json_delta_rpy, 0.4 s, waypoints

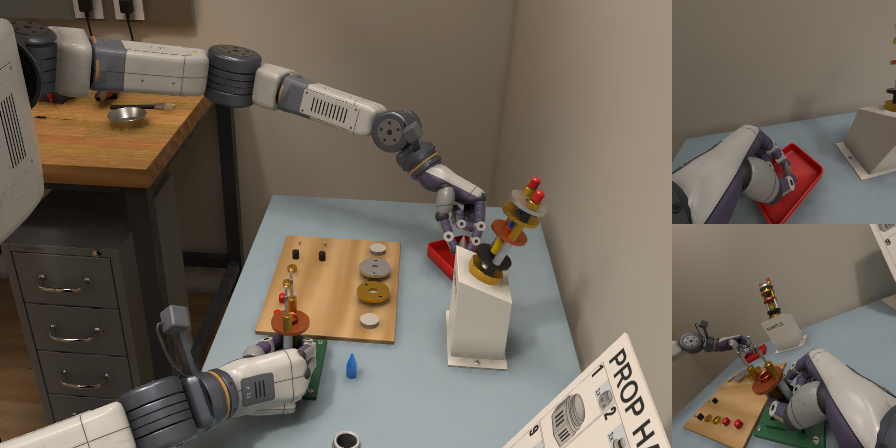R 539 -107 864, 5 93 -36, 99 -1 12, 7, tips 22 31 124, 17 63 125, 6 43 72, -10 40 64, -21 39 58. L 776 179 861, 7 -57 -82, -100 -8 -2, 3, tips 16 -34 124, 16 -59 126, 7 -44 66, -10 -42 59, -22 -41 53. Base. Camera 677 -840 1475, -9 86 -50, 99 11 1

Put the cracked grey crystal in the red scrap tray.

{"right": {"position": {"x": -0.6, "y": 0.3, "z": -13.2}, "rotation": {"roll": -1.0, "pitch": 1.0, "yaw": 0.2}, "grip": 0.09, "thumb": {"thumb_x": -7.4, "thumb_y": -1.2, "thumb_z": 0.2}, "index": {"index_x": -2.0, "index_y": 0.4, "index_z": 0.1}, "middle": {"middle_x": 0.4, "middle_y": 0.0, "middle_z": -0.3}, "ring": {"ring_x": -0.1, "ring_y": 0.2, "ring_z": -0.2}, "little": {"little_x": 0.1, "little_y": 0.4, "little_z": -0.5}}, "left": {"position": {"x": 1.3, "y": -0.4, "z": -15.9}, "rotation": {"roll": 0.0, "pitch": 0.1, "yaw": 0.0}, "grip": 0.01, "thumb": {"thumb_x": 0.4, "thumb_y": -5.9, "thumb_z": -1.7}, "index": {"index_x": 0.4, "index_y": 6.0, "index_z": -1.9}, "middle": {"middle_x": -0.9, "middle_y": 0.8, "middle_z": 0.8}, "ring": {"ring_x": 0.0, "ring_y": 0.0, "ring_z": 0.8}, "little": {"little_x": 0.2, "little_y": 0.1, "little_z": -0.4}}, "base": {"forward": -0.1, "left": 0.0, "turn_left": 0.0}}
